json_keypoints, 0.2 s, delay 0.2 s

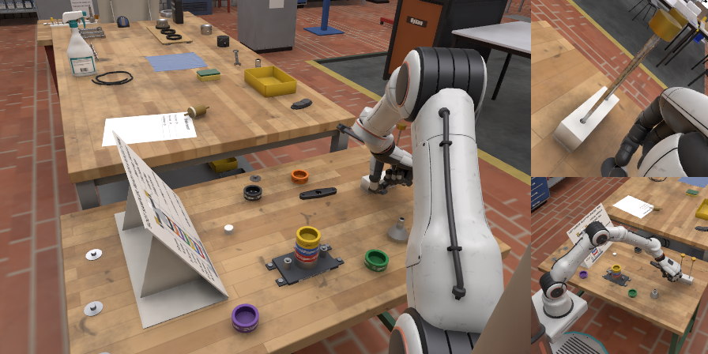R 679 -384 57, 1 0 -100, 28 -96 0, 0, tips 25 53 155, 26 79 157, 9 63 95, -14 59 84, -30 58 76. Base. Camera -100 295 725, 78 -30 -55, -34 -94 3
{"arm": {"points": [678.2, -383.5, 176.6, 676.1, -374.1, 56.6, 681.7, -393.3, 56.7], "thumb": [24.7, 52.9, 154.5], "index": [25.9, 79.4, 156.7], "middle": [9.4, 62.6, 94.8], "ring": [-14.3, 59.3, 84.1], "little": [-30.4, 57.9, 76.2]}, "base": [0.0, 0.0, 0.000]}

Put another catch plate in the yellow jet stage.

{"arm": {"points": [654.4, -330.6, 209.8, 650.4, -321.3, 89.8, 657.5, -340.0, 89.8], "thumb": [24.7, 55.3, 153.4], "index": [25.9, 76.8, 155.7], "middle": [9.4, 62.8, 95.2], "ring": [-14.3, 59.1, 85.3], "little": [-29.5, 57.1, 77.2]}}
